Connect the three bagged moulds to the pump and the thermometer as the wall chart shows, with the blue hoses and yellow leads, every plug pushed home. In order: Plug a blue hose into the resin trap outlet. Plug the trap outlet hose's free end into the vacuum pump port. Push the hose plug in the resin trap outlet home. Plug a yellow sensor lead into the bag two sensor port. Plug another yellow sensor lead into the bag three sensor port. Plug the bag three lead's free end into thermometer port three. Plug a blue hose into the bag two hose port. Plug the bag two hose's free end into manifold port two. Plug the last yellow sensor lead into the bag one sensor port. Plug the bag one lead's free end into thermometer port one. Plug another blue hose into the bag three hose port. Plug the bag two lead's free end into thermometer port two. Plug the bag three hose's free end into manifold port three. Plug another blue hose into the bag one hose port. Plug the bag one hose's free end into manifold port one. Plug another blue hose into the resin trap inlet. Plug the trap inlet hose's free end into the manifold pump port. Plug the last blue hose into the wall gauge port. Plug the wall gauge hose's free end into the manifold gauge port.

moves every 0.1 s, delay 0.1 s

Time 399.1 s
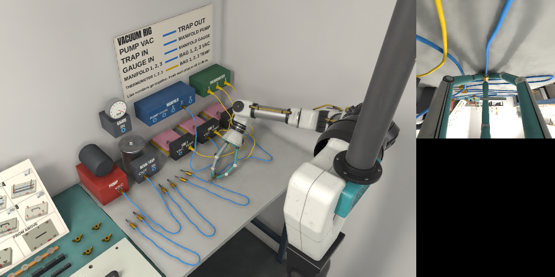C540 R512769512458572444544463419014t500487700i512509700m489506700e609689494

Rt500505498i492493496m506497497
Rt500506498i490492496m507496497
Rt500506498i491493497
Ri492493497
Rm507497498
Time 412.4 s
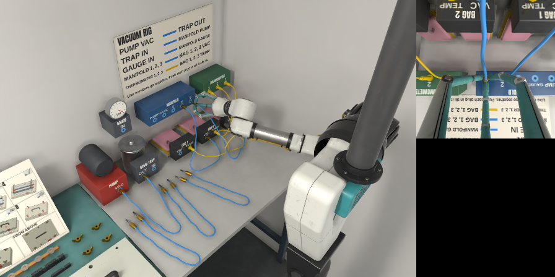C540 R490725573433539564426453452009t500488697i509506698m491505697e612707477

R496499504
R495500504
R496500504
R496500504
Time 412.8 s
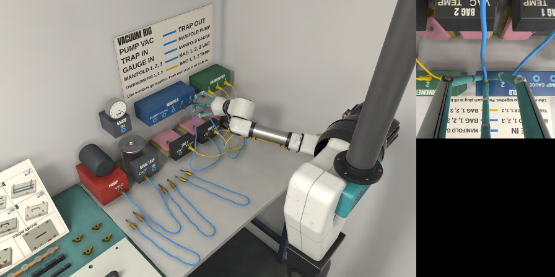C540 R489725574433539564426453452009t500488697i509506698m491506697e610706478

R496499505i467478481m531480483
R495500506
R494500507
R494500507
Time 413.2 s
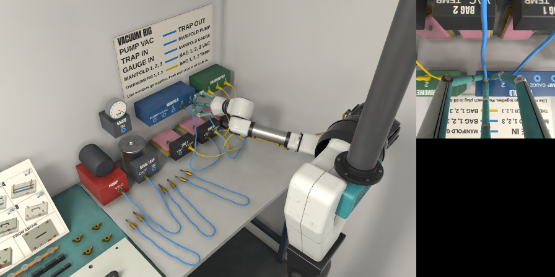C540 R488725574433539564426453452009t500488697i510505698m492505697e609706478

R493500508
R493500508
R494500507
R494500507i465480481m529480485
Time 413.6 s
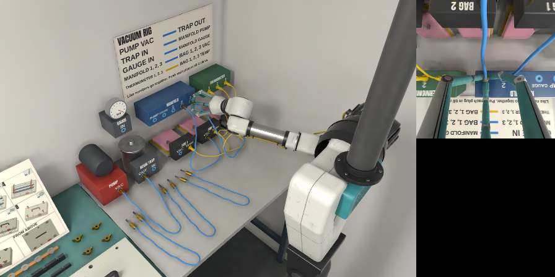C540 R487725576433539564426453452009t500488697i510505698m492505697e608706479

R495500507
Rt500526489i465481481m531481483
hold
R496500506500500500500
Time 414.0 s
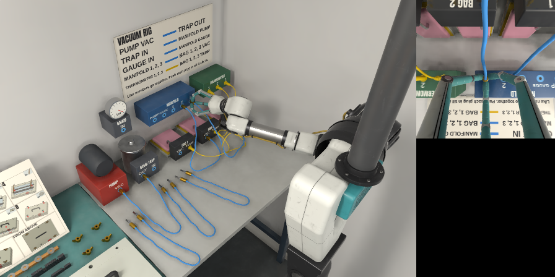C540 R486725576433539564426453452009t500488697i510505698m492505696e606706479

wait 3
R497500504
R498500502
R500500500
R501499499
